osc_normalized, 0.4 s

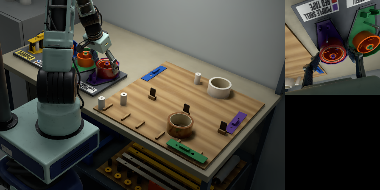R 496 224 62, 37 1 -93, 0 100 0, 93. Base. Camera -630 -768 954, 67 47 -57, 61 -79 7

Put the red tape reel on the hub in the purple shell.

[0.005, 0.002, 0.003, -0.007, 0.003, -0.001, -0.50, 0.000, 0.000, 0.000]
